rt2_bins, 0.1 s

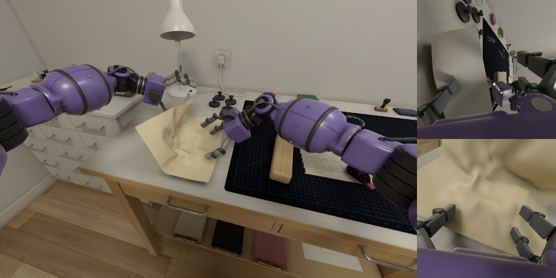R 664 160 18, -11 76 -64, 95 26 14, 128. L 772 263 129, 43 -80 -41, 19 -36 91, 128. Camera 196 23 429, 75 21 -63, 26 -96 0

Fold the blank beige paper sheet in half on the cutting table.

0 128 128 128 128 128 128 0 128 122 131 124 126 128 0
